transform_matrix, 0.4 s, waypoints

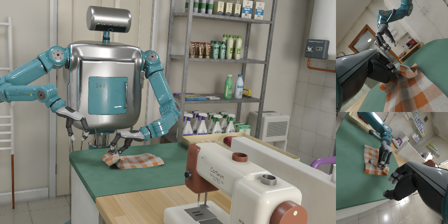R 417 -202 974, 10 14 -99, 60 78 17, 32, tips 15 23 125, 21 70 125, 4 70 125. L 451 -55 907, 1 -55 -83, -2 83 -55, 0, tips 15 -39 125, 22 -53 125, 4 -54 125. Base. Camera 1838 -492 1417, -88 43 -21, 42 90 7
right matrix: -0.793 0.601 0.103 0.417 0.609 0.781 0.138 -0.202 0.002 0.172 -0.985 0.974; gripper: 0.032; thumb: 0.015 0.023 0.125; index: 0.021 0.070 0.125; middle: 0.004 0.070 0.125
left matrix: -1.000 -0.023 0.012 0.451 -0.026 0.835 -0.550 -0.055 0.003 -0.550 -0.835 0.907; gripper: 0.000; thumb: 0.015 -0.039 0.125; index: 0.022 -0.053 0.125; middle: 0.004 -0.054 0.125
base: 0.000 0.000 0.000

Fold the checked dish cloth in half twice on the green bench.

right matrix: -0.793 0.600 0.103 0.418 0.609 0.781 0.138 -0.202 0.002 0.172 -0.985 0.974; gripper: 0.031
left matrix: -1.000 -0.023 0.012 0.451 -0.026 0.833 -0.553 -0.055 0.002 -0.553 -0.833 0.901; thumb: 0.017 -0.055 0.119; index: 0.020 -0.044 0.121; middle: 0.004 -0.051 0.123
